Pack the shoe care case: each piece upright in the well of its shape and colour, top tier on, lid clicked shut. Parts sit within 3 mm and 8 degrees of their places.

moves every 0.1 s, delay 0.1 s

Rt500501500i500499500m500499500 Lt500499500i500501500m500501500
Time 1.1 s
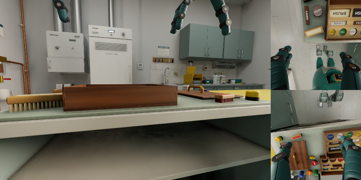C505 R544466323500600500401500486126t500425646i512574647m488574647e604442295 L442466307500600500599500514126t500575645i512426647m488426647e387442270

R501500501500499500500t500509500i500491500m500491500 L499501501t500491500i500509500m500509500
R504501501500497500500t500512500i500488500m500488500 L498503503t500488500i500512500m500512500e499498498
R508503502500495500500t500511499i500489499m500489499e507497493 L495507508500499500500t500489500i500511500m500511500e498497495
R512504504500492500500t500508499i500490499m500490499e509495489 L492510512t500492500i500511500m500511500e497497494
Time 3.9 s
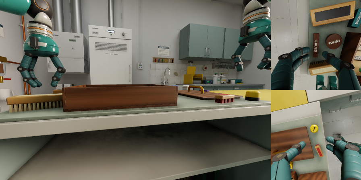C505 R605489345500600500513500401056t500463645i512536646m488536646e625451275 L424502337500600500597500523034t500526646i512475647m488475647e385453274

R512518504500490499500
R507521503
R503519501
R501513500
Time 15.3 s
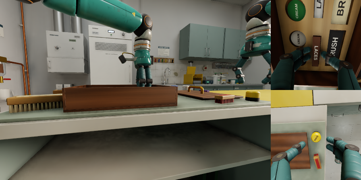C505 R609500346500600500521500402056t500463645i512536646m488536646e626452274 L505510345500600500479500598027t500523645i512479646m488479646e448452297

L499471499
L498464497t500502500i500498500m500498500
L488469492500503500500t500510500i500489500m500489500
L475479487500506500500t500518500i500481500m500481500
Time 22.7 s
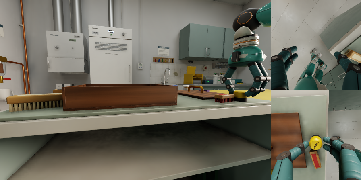C505 R593510341500600500521500402034t500474646i512525646m488525646e626454274 L391490286500600500562500578100t500559646i512442647m488442647e364449218

Rt500506500i500495500m500495500
Rt500501500i500495500m500499500
Rt500503499i500499500m500498500
Rt500507497i500496498m500495498
Rt500512496i500493498m500492498
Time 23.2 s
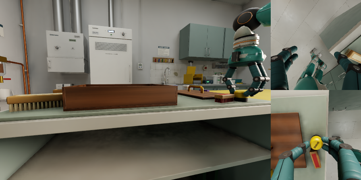C505 R593510341500600500521500402030t500476646i512523647m488523647e626454274 L391490286500600500562500578100t500559646i512442647m488442647e364449218

Ri500492497m500491497
Ri500492498
hold
Ri500492498
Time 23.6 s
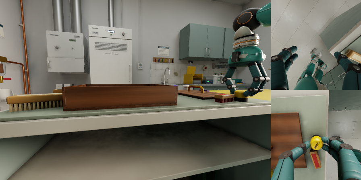C505 R593510341500600500521500402028t500478645i512522646m488523646e626454274 L391490285500600500562500578100t500559646i512442647m488442647e364449218

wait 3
R500496500
R500490500
R500482500e498493501
R499476500
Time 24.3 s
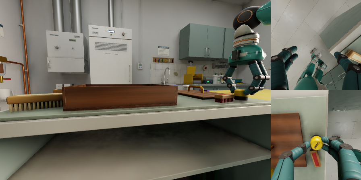C505 R593507341500600500521500402028t500478645i512522646m488523646e626452274 L392490286500600500562500578100t500559646i512442647m488442647e364449218

R496470500
R492467499499499499500
R485475498499492499500
R477487497500485500500
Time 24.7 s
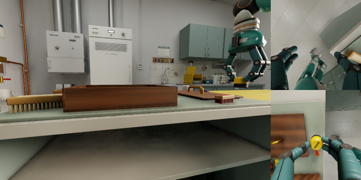C505 R590495341500600500523500403028t500478645i512522646m488523646e624451277 L392491285500600500562500578100t500559646i512442647m488442647e364449218

R472495496500483500500
R469498496500483500500
R466500496499483501500
R465500496499483501500
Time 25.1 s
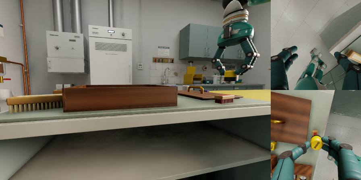C505 R580492339501600500545500410028t500478645i512522646m488523646e622450280 L392491285500600500562500578100t500559646i512442647m488442647e364449218

R466500495500482500500
R467501494500482500500e488496513
R468500495500483501500
R468499495500483501500
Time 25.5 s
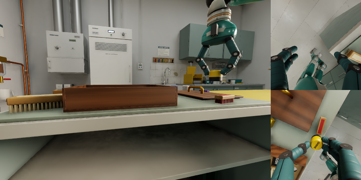C505 R563493337500600499569499428028t500478645i512522646m488523646e615449288 L392490285500600500562500578100t500559646i512442647m488442647e364449218

R468500495500483500500
R468500496500483500500
R468500496500483501500
R468500495500483501500
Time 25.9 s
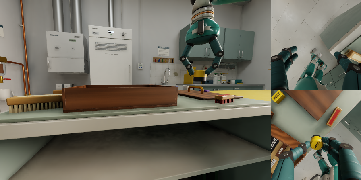C505 R548493335500600499586500449028t500478645i512522646m488523646e608450295 L391491285500600500562500578100t500559646i512442647m488442647e364449218

R468500495500483500500
R467500495500482500500e478497515
R467500496500482501500e477496514
R467500497500483501500
